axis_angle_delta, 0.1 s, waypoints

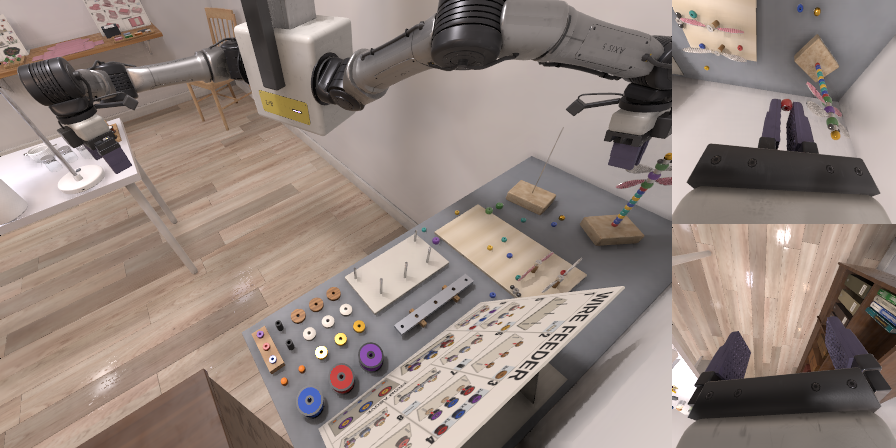R 559 -81 1087, 0 0 -100, 0 100 0, 94. L -28 832 1044, 7 20 -98, -95 33 0, 12. Base. Camera 693 727 1450, -50 -48 -72, -61 79 -10

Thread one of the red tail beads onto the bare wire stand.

right position: 0.0 0.0 0.0; rotation: -0.87 0.26 0.43 0.1
left position: -5.9 -7.1 2.0; rotation: -0.91 0.36 -0.22 0.6; gripper: 0.9
base: 0.0 0.0 0.0
